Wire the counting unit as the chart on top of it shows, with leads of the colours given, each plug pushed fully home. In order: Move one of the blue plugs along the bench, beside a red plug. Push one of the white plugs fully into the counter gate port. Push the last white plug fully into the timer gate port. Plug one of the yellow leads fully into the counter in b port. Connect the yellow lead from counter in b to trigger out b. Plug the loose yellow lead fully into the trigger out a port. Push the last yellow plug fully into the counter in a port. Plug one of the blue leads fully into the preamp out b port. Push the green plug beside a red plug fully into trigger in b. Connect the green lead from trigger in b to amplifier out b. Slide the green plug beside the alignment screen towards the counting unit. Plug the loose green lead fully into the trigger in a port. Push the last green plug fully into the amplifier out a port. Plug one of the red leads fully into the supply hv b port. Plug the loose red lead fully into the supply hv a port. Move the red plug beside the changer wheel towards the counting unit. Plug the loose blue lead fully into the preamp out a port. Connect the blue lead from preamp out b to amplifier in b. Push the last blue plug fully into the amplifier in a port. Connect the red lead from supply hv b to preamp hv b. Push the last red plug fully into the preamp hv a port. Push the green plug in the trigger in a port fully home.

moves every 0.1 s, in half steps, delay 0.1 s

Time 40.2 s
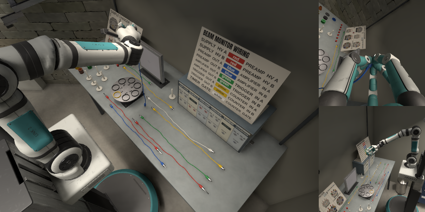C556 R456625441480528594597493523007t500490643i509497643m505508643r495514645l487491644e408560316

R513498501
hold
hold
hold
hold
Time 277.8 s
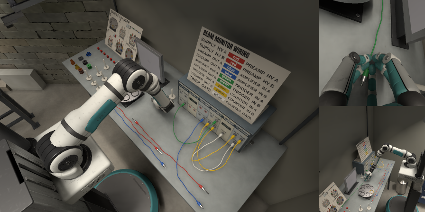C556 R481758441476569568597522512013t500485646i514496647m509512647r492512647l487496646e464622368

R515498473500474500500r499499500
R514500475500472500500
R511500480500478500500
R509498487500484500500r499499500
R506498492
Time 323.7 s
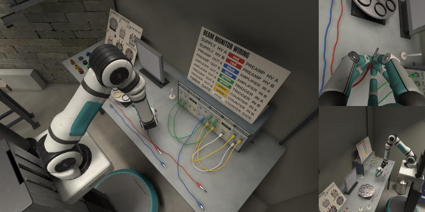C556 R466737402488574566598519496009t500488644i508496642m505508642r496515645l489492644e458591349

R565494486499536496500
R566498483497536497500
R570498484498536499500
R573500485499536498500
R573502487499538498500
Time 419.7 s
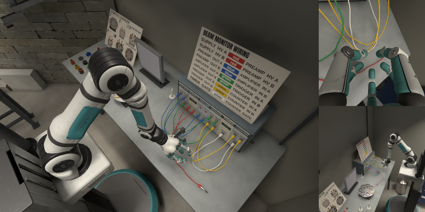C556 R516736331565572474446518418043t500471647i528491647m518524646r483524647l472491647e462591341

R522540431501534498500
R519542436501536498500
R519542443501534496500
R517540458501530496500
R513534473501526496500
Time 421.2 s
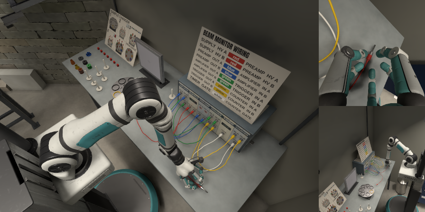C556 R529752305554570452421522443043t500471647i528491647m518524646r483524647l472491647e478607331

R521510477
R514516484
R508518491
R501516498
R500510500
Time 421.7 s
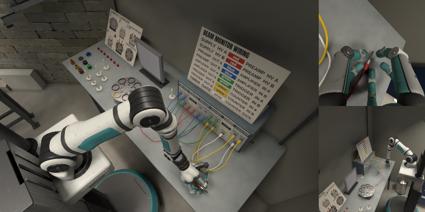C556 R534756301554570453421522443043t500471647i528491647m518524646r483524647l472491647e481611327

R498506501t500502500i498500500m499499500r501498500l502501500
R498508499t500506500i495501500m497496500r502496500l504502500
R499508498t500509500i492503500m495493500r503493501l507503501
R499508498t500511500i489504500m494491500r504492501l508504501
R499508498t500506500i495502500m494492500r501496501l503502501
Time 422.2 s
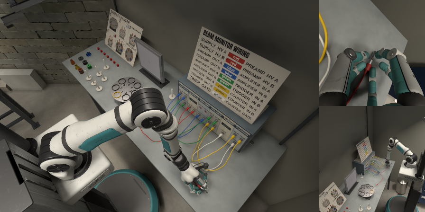C556 R534758301554570453421522443030t500477647i523493647m515520647r489519646l480492646e482614327

R499506498t500505500i494502500m497496500r501496501l497501501
Rt500502499i497501499m499499499r498497500l500503500
Rt500504498i493502497m497497497r500494498l504505498
Rt500501500i499500500m499499500r498497500l501504501
R499500498r497497500
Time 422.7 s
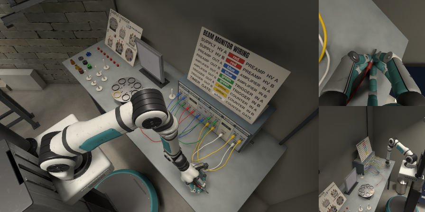C556 R534758301554570453421522443017t500485646i514496646m510513645r493516646l485491646e483614327

R499490498t500499501l499505501
R499480496t500501500i499500500r497496500l498504500
R499468496t500505500i495501500m498497500r501493500
R498466499i495502500m497496500r502493499l501503499
R498478501t500505500i495502500m497496500r503492499
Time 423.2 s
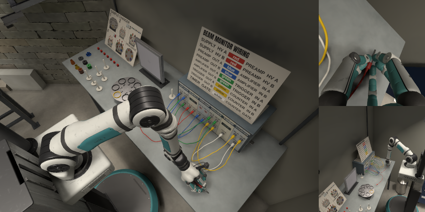C556 R534753301554570453421522443014t500488647i512496647m508512647r492516649l482492648e480609326

R498492501t500505500i494502500m497496500r503491498
Rt500506500i494502500m497495500r503491498
Rt500506499i492502501m497495499r504490498
Rt500506499m495493501r504489500
Rt500505497i491502497m495493499r504489498l506505497
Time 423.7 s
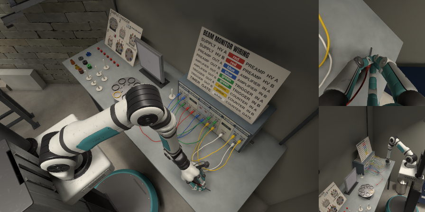C556 R534752301554570453421522443007t500491648i510498651m507510649r494512651l481491648e480609326

R498498499t500508495i487503490m493491492r506488491l511507494
Rt500512492i482505486m490486487r509483485l516509491
Rt500513492i480506485m489485486r511482484l517510490
Rt500512493i479506487
Rt500508496i484504493m493490492r507486491l509509494
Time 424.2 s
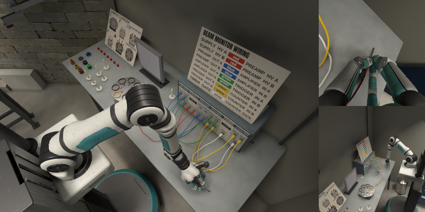C556 R534752301554570453421522443002t500494646i509498649m505508648r495511649l486490647e480609326

Ri483504492m492489492r508486491l510509494
Rt500509495i481505491m491488491r509485490l511510493
Rt500510494i480505489m491486490r509483489l512510492
Rt500511493i478506487m490485489r510482487l513510491
hold
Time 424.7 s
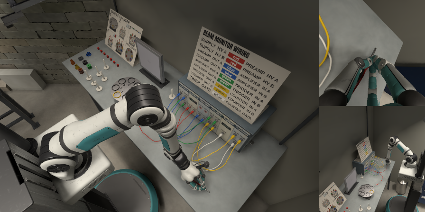C556 R534752301554570453421522443002t500495647i509499650m505508647r495511649l487490646e480609326

R498506499t500512492i476506485m489484487r512481486l515511490
R498522499t500513492i475507484m488483487r512480485l516512489
R498528499t500510493i479505486m490486488r510483487l514509490
R498522501t500496498i494500493m499498495r502495493l502505496
R498512501t500483502i513494498m509511499r492508498l490500500
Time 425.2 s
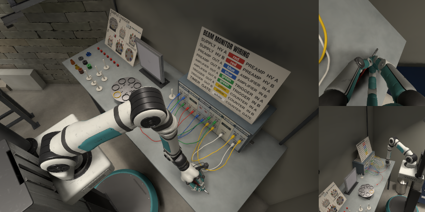C556 R534757301554570452421522443001t500495646i509499650m504508647r494510648l488490646e482612327

Rt500480501i519492497m513516500r489513499l485499501
R498494499t500480502m511515502l485499502
R498482499t500488500r491511501l487500502
R483470507r493508501l491502501
R458462520i502500500r498503500l498503500
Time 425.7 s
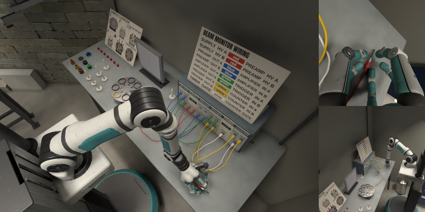C556 R532754301554570453421522443042t500471647i527491647m517523647r482524647l471489647e481610327

R444468537r500499500l501502500
R444486551
R461500545
R481502522
hold
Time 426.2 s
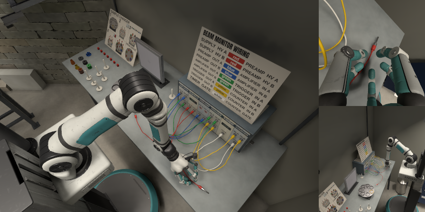C556 R521751312554569453421522443043t500471647i528491647m517524647r482524647l472491647e476606336

hold
hold
hold
R515500485500496500500
R529502471500494500500
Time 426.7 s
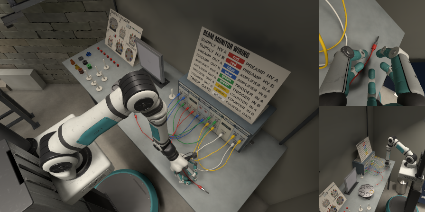C556 R522751311554570453421522443043t500471647i528491647m517524647r482524647l472491647e476606337

R534504465500494500500
R535502469500494500500
R537502471
R535502469500496500500
R526508476
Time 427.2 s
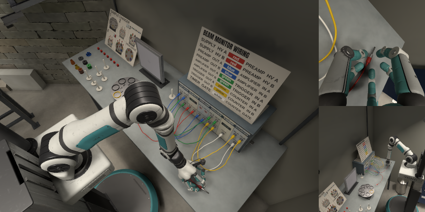C556 R532752303556570455424522439043t500471647i528491647m517524647r482524647l472491647e479608328

R514516484
R506518492
R501516498
R498510501
R498506501t500502500i498500500m499498500r501499500l502500500
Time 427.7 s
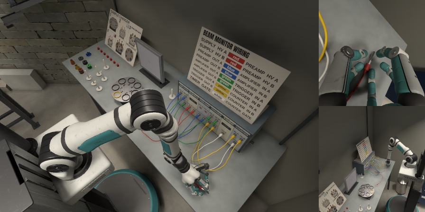C556 R535756300556570456425522438042t500471647i528491647m517524647r483523646l473491646e482612324

R498506499t500505500i495501500m497496500r502496500l504502500
R498508499t500509500i492502500m495493500r503494501l506503501
R498510499t500510500i490503500m494491500r504492501l508504501
R498510499t500502499i497501499m498497499r500499500l501501500
R498506499t500501498i496502497m497496497r500497498l502503498
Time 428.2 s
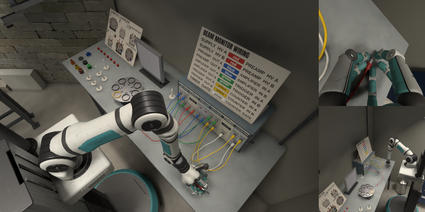C556 R535758300556570456425522438023t500480647i520493647m512516647r491517646l483492646e483614325

Rt500500498i498501497
Rt500505499i494502498m496495498r500495499l503504499
R498502499l503504499
R498500499t500505499i494502499m497496499r501494499l504505498
R499490498t500506497i492503496m495493496r503490495l509507495
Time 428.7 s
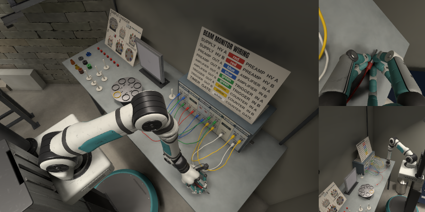C556 R535758300556570456425522438016t500483645i515495644m509512644r493516645l485491645e483614325

R499478498t500504498i495502497m497496497r502492496l507506496
R498468499t500504498i494502497m496495496r503490495l509507495
R497464497t500504498i495502497m497495497r503489495l508507494
R499474498i494502497m497495497l509508494
Rm497495497
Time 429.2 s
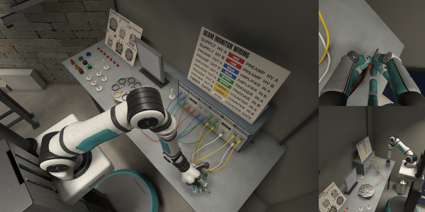C556 R535752300557570456425522438009t500488643i510496642m506508642r495515644l488492644e481609324

Rr502488494
hold
Rt500504498
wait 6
R503470510501490498500
R508440521503480497500
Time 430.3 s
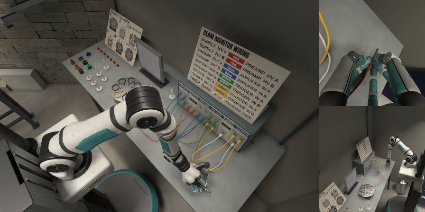C556 R535751300557570456425522437009t500488643i509496642m505508641r495515644l488492644e479606324

R509422537503474497500
R506416550503468497500
R502420564503464497500
R497430570502464499500
R492440575500464500500
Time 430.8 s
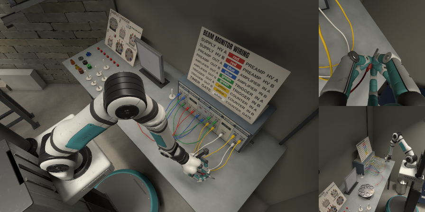C556 R537732312568569474444526421009t500488643i509496642m505508641r495515644l488492644e469591323

R490448580500462500500
R486458581500462500500
R486466581498462499500
R486474583498462499500
R489476586498464501500
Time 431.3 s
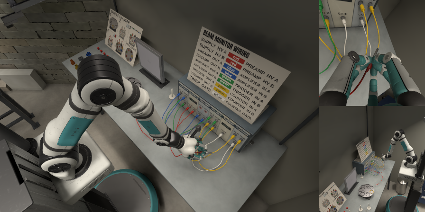C556 R535719335573569498474524406009t500488643i509496642m505508641r495515644l488492644e457580326

R491482586496464501500
R491488584496462499500
R492496581494462500500
R496500580494464502500
R500508579494464502500
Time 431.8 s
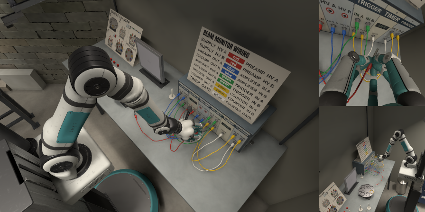C556 R533716359570569519508519402009t500488643i509496642m505508641r495515644l488492644e453578331

R503516576492464500500
R508530571489464499500
R514538565489466499500
R516538548490472501500
R515530529492480500500
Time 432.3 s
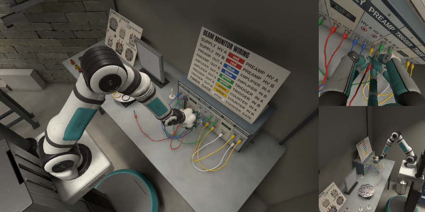C556 R534722380560572534539510409009t500488643i509496642m505508641r495515644l488492644e458585338

R509516510
R502502501500496500500
R499496498
hold
hold
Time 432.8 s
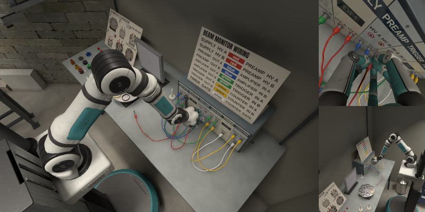C556 R537727384557573537548507413009t500488643i509496642m505508641r495515644l488492644e461589340

hold
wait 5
R504498501501502502500
R510496505499504502500
R511494509499504502500
R511494509499504502500
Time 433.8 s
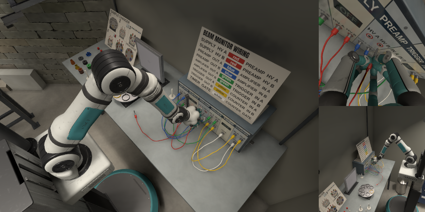C556 R538726385557574536547507412009t500488643i509496642m505508641r495515644l488492644e461589340

R509496508
R509498508
R508498506
R508498506
R508496506
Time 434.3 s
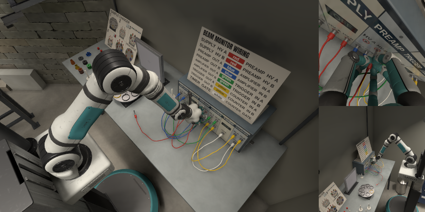C556 R541726388556575534545507411009t500488643i509496642m505508641r495515644l488492644e461590342

R510496507
R510496507
R509498508
R505498505
hold
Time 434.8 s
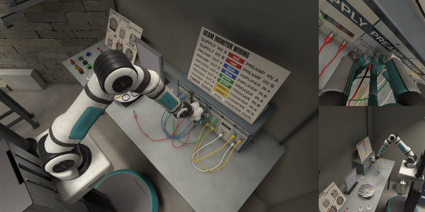C556 R543726390556575534545507411009t500488643i509496642m505508641r495515644l488492644e462591343

hold
hold
hold
hold
hold
hold
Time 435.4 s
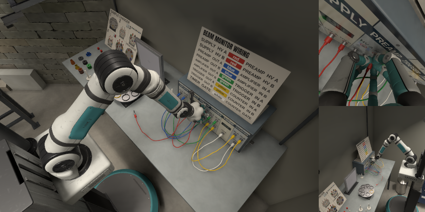C556 R543726390556575534545507411009t500488643i509496642m505508641r495515644l488492644e462591343

hold
hold
hold
R499498496511496487500t500502499i497502498m498497498r503491495l507506495
R496500495520494476500t500495501i504499501m503504501r498497498l500503499
R496502493525494472500t500488503i513497504m508511504r493505502l491500502
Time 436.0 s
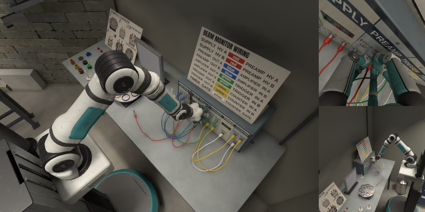C556 R543726390560570539547508412009t500488643i509496642m505508642r495515644l488492644e462592342

R494500493525494472500t500486504i515496505m510513505r491507503l488499503
R493502491525494472500t500490503r490507503l487500503
R493504491525494472500r491505502l490501502
R495506491525494472500r493503501l496501501
R495510491524494474500l500501500
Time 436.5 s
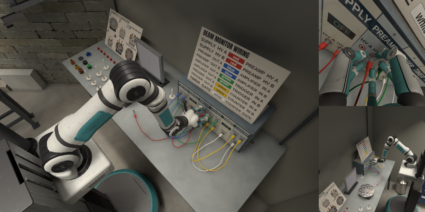C556 R542726389573538557556515418037t500474647i524492647m515521646r484522647l473492647e472604342

R495512489516496483500l502500500
R495512489r498500500
R496508493
Rr499500500
Rr500500501
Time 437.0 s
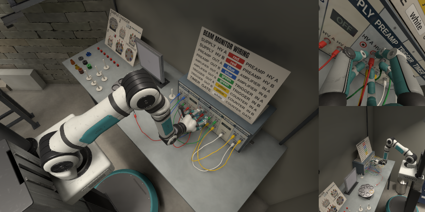C556 R541728388574529560558516421038t500474647i525492647m515521647r482522647l475492647e476610341

Rt500502500i498501500m499499500r501500500l502501500
Rt500505500i495502500m497496500r504497500l506502500
Rt500505500r504496500
Rt500505500i494502500m497496500r504496500l506502500
Rt500505500i494502500m497496500r504496500l506502500
Rt500505500i494502500m497496500r504496500l506502500
